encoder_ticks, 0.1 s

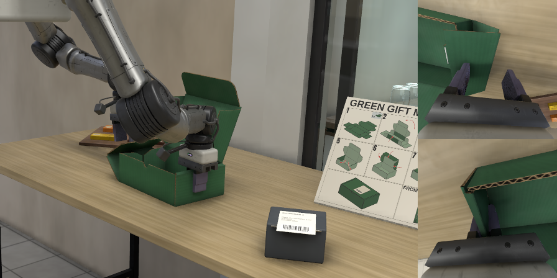R joints 14 33 -47 95 33 -81 33, 389 -220 42, 0 0 -100, -16 99 0, 8. L joints 35 32 -81 109 40 -78 84, 340 82 104, 2 -12 -99, -15 98 -12, 65. Torso joints 523. Base. Camera -423 -1490 532, 54 81 -24, 84 -54 4
2209,2424,1510,3129,2421,1123,2424,8,2445,2416,1131,3288,2506,1163,3005,65,523,0,0,2048

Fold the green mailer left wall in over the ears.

2209,2424,1510,3128,2422,1124,2423,0,2430,2397,1145,3275,2500,1220,2996,70,523,0,0,2048
